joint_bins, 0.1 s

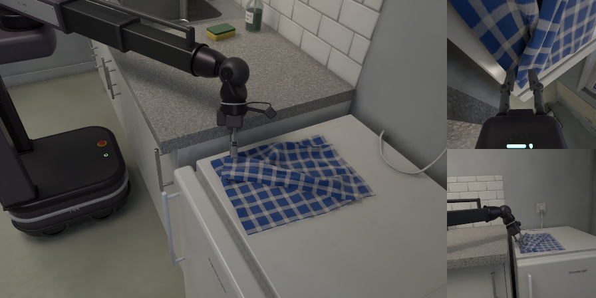R joints 60 219 219 -21 -74 145, 471 -878 882, -17 -40 -90, -34 -83 44, 22. Torso joints 558. Camera 152 -1450 1473, 34 67 -66, 90 -43 3

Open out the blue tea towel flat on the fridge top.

127 123 123 119 142 134 81 128
